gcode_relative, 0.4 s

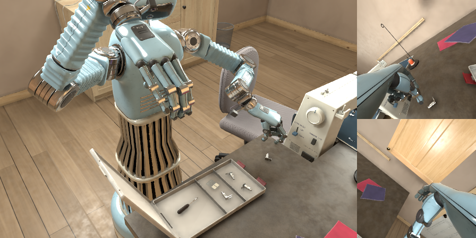R 540 -257 547, 0 0 -100, 100 0 0, 108, tips 16 23 126, 25 155 127, 7 155 127, -11 156 122, -28 156 103. L 487 282 102, 0 0 -100, -86 -52 0, 9, tips 17 -66 127, 16 -113 127, 7 -70 81, -9 -63 72, -20 -61 63. Camera 983 -565 891, -63 49 -60, 61 79 0

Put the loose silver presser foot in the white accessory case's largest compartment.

T1 G91 G1 X-0.1 Y-0.1 Z0.0
T2 G91 G1 X0.1 Y10.3 Z0.3 A0.0 B0.0 C0.4 S7.6
